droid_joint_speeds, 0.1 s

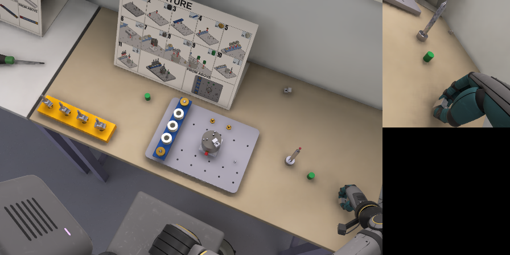R joints -83 -64 -111 74 -23 61 -68, 402 -368 22, 0 0 -100, 91 42 0, 11, tips 13 29 104, 17 53 105, 4 53 106. Torso joints 475. Base. Camera 9 -63 1126, 34 16 -93, 44 -90 1

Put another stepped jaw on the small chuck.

[0.00, 0.14, 0.15, -0.10, 0.06, 0.29, 0.00, 1.00, 0.000, 0.000, 0.000, 0.000, 0.000, 0.000, 0.000, 0.000, 0.000, 0.000, 0.000, 0.000, 0.00]
